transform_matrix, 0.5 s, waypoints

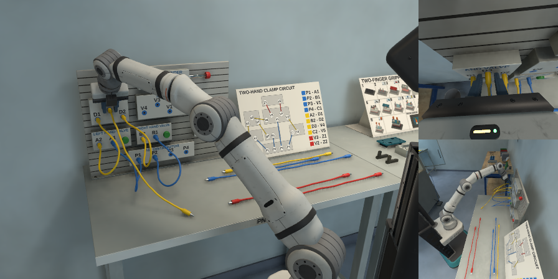R 746 -334 274, 37 -52 -77, -81 -58 1, 26. Base. Camera 149 679 606, 22 -90 -37, -97 -24 0
matrix: 0.450 -0.812 0.371 0.746 -0.620 -0.583 -0.524 -0.334 0.642 0.006 -0.766 0.274; gripper: 0.026
base: 0.000 0.000 0.000

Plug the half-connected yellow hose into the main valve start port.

matrix: 0.427 -0.832 0.354 0.733 -0.640 -0.555 -0.531 -0.318 0.638 0.000 -0.770 0.287
